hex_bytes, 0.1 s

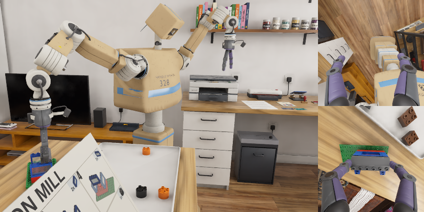R -364 351 785, 1 100 1, 41 0 -91, 89, tips 0 -54 146, 0 51 147. L 382 131 1448, 0 100 0, -50 0 -87, 126, tips 0 75 146, 0 -74 147. Base. Camera 437, 0 24 97, 100 -1 0

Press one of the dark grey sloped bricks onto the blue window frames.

8147F58038008008006948008008008008008007FD8047FE800800800000800800800800800800800800800
